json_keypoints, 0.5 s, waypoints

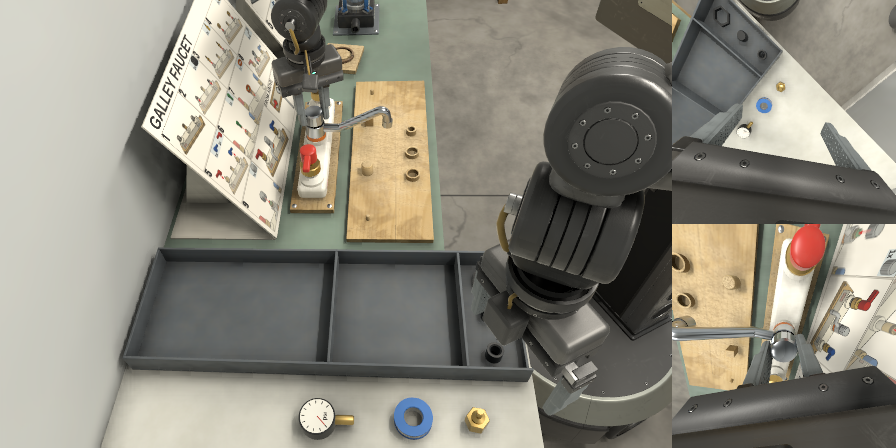R 585 -334 103, 0 0 -100, 100 -8 0, 33. L 602 250 239, 0 0 -100, 0 100 0, 110. Camera 838 406 761, -22 -58 -78, -90 42 -7
{"right": {"points": [585.5, -334.2, 223.4, 558.8, -331.9, 103.5, 611.6, -336.2, 103.3]}, "left": {"points": [602.2, 250.3, 358.9, 602.2, 315.3, 238.8, 602.2, 185.3, 238.9]}}

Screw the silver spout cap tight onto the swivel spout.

{"right": {"points": [585.4, -334.3, 222.1, 568.6, -315.4, 102.1, 602.1, -352.8, 102.0]}, "left": {"points": [602.5, 250.1, 358.7, 602.4, 315.0, 238.7, 602.6, 185.0, 238.8]}}
